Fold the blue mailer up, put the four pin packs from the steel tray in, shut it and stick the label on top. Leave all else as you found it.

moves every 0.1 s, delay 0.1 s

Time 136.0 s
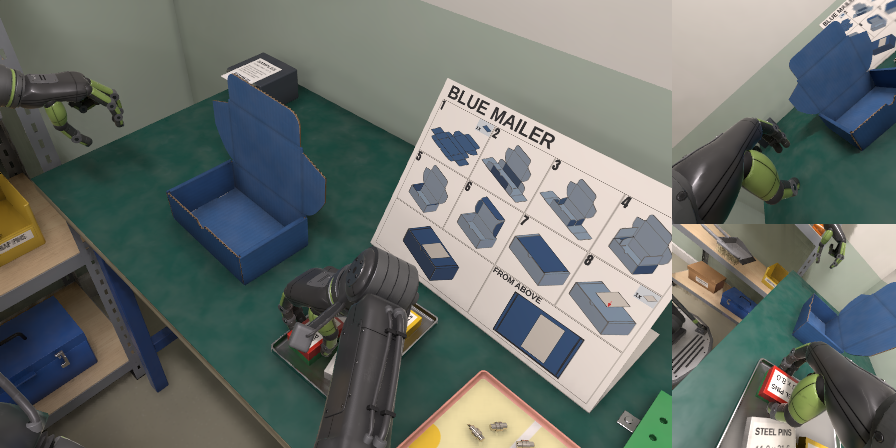C544 R492665368497600502432497573046t515515625i524576625m507576625r490541557l478540552e495629280 L400638455531593520421537452046t515484624i524423625m506423625r490460566l479461559e305634403

Rm500503500r500500502l501500502
Ri500502500r500498503l501500503
R500500499r500499505l501499503
R500505499l500500502
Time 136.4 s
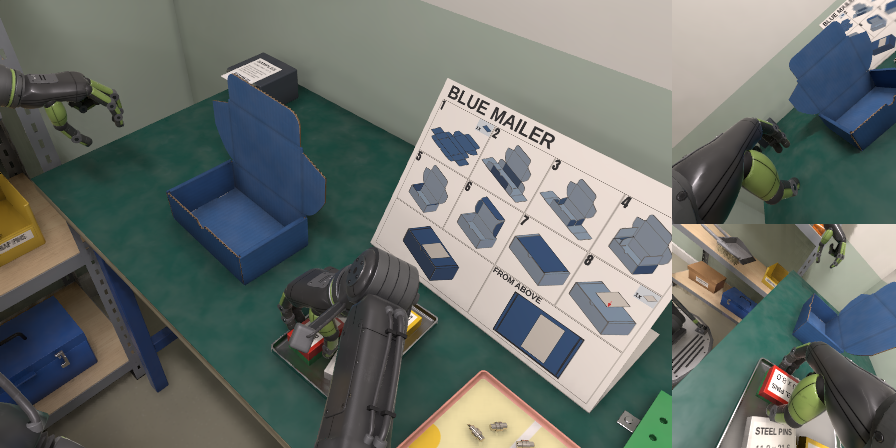C544 R492666368497600502432497573053t515513625i524580625m507580625r490539560l479540555e495629280 L400638455531593520421537452046t515484624i524423625m506423625r490460566l479461559e305634403

R500510499l500500502
R499510499r500500502l500500502
R499507499r500500502
R500504499m500501500r500500502l500500502
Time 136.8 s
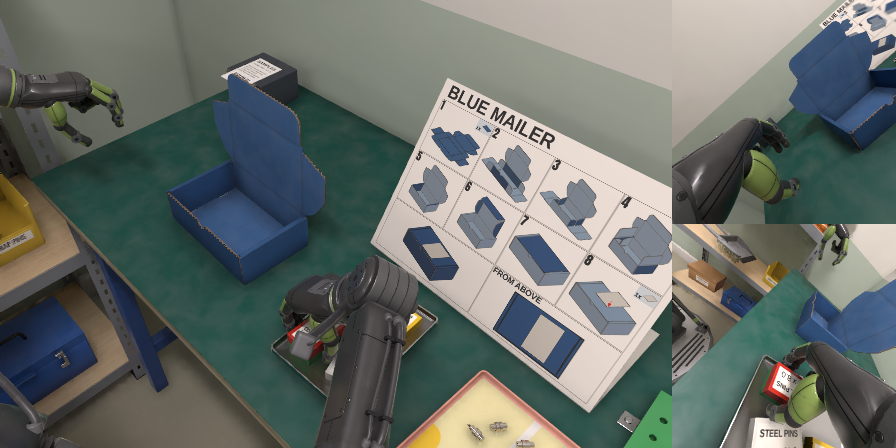C544 R492669368497600502432497573052t515513625i524580625m507580625r490540563l478540557e494630280 L400638455531593520421537452046t515484624i524423625m506423625r490460566l479461559e305634403

R500503499r500500502
Ri500502500
Rt499505499i500496500m499496500l501499501
Rt500505500i500495500
R500503499t500505500i500495500m500496501
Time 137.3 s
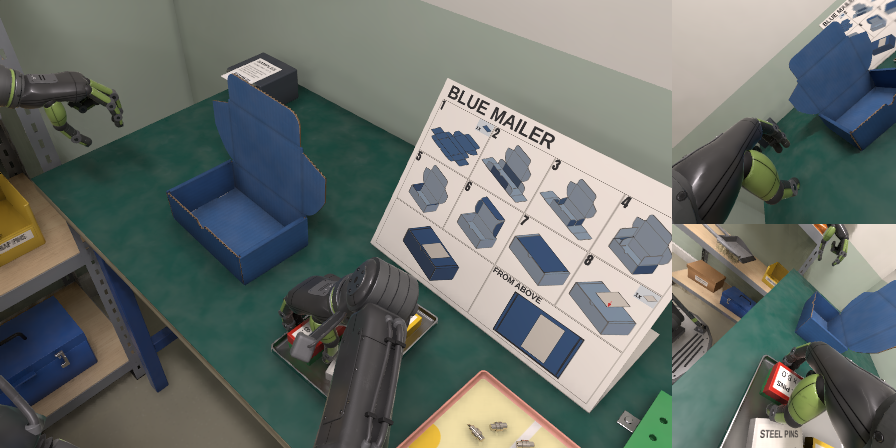C544 R492669368497600503432496573050t515514625i524579625m507580625r490540566l478539559e494630280 L400638455531593520421537452046t515484624i524423625m506423625r490460566l479461559e305634403

Rt500504500i500499500m500496501
Rt500502500i500499500m500501500
Rt500507499i500496499m500498499r500501499l500501499
Rt500512498i499493499m500495499r500500497l501500497
Rt501514498i499493499m500494499l501500497
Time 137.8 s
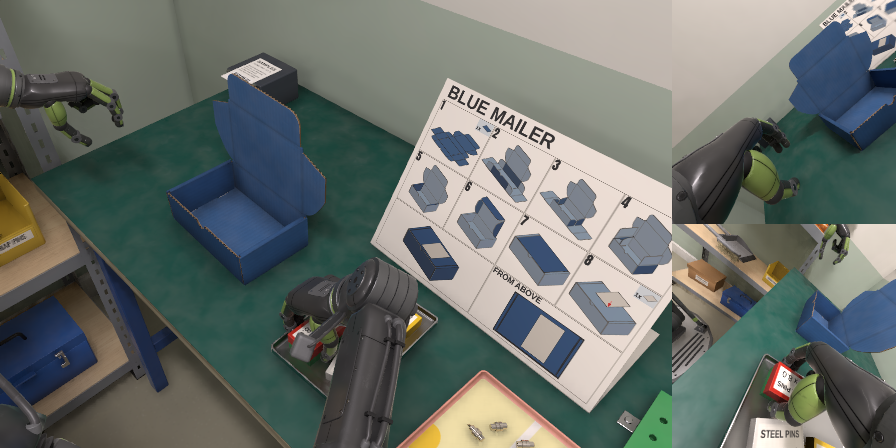C544 R492670368497600502432497573043t515518624i524575625m506576625r490540565l479539559e494631280 L400638455531593520421537452046t515484624i524423625m506423625r490460566l479461559e305634403

Rt501514498i499492499m500493499r500500497l501500497
Rt501514497r500500497l500500497
Rr500500497
R499499499r500500497l500500498
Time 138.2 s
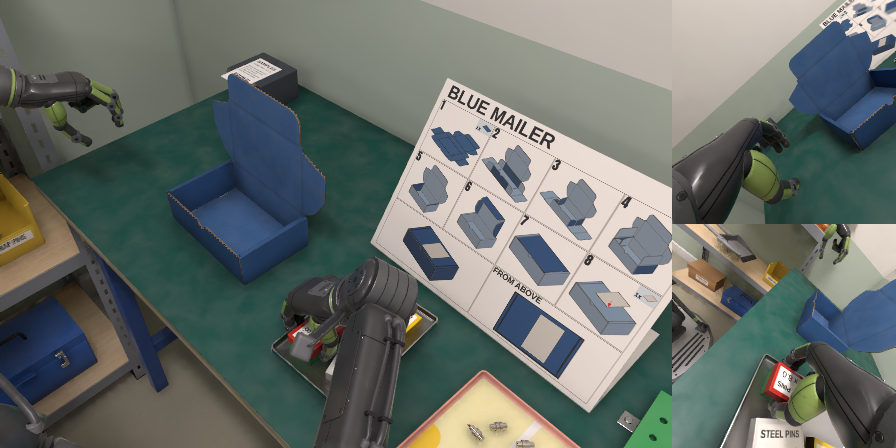C544 R492670368497600502432497573041t515519624i524575625m507575625r490540561l479539555e494630280 L400638455531593520421537452046t515484624i524423625m506423625r490460566l479461559e305634403

R499493499
R499484499r500501498l500501498e506492499
R500470499
R500460499
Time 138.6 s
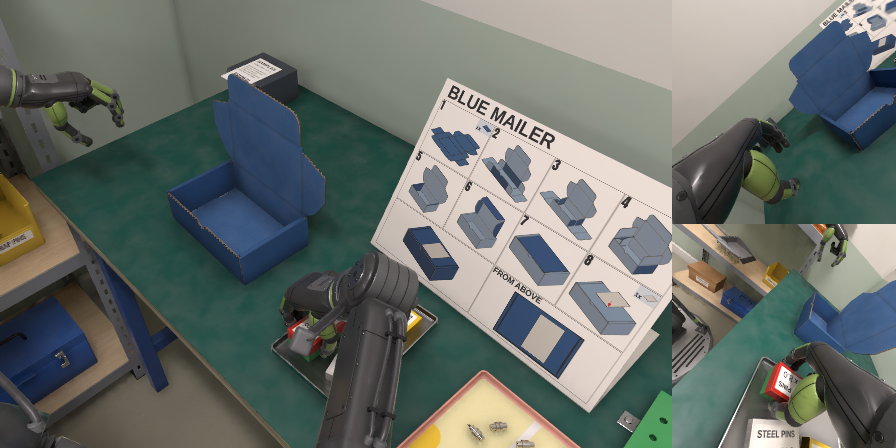C544 R492666368497600502432497573041t515519624i524575625m507575625r490540558l479540552e495629280 L401638455531593520421537452046t515484624i524423625m506423625r490460566l479461559e305634403

R499460499t501514498m499493498r499501499l500501499
R499465499
R500467500
R499469501500501500500r500501499l500501499
